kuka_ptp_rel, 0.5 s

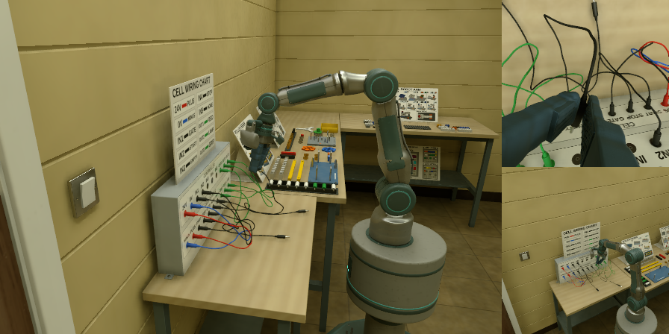R joints -10 8 98 8 62 22, 537 125 240, 18 16 -97, 24 95 20, 9. Torso joints 28. Base. Camera 125 1365 716, 30 -89 -34, -95 -32 0

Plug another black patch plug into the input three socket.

PTP_REL {A1 -7.05, A2 13.64, A3 -14.69, A4 -0.06, A5 3.50, A6 -11.52}
GRIP(4.7)
